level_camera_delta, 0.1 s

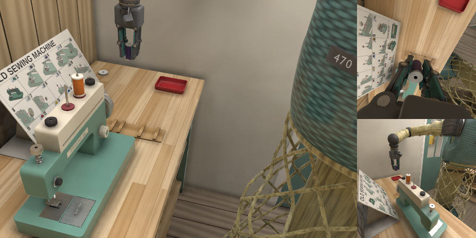R -125 428 973, 0 100 0, 98 0 -21, 26. Base. Camera 694, 5 58 81, 100 -9 0

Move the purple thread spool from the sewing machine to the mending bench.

R515531536500500500495
